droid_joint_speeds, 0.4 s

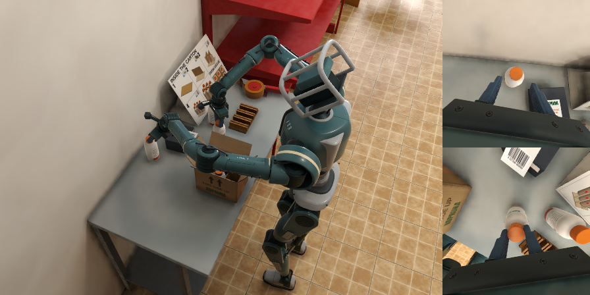R joints 105 24 -120 91 104 -66 10, 486 -109 1003, 0 0 -100, 77 -64 0, 32. L joints 94 17 -108 57 -99 49 38, 713 116 1046, 56 -10 -82, -17 -99 0, 58. Torso joints 486. Base. Camera -48 1089 2432, 25 -58 -78, -92 -39 -1

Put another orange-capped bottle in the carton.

[0.00, 0.00, 0.00, 0.00, 0.00, 0.00, 0.00, 0.90, -0.18, -0.20, 0.06, -0.45, 0.09, -0.08, -0.27, 0.56, 0.000, 0.000, 0.000, 0.000]
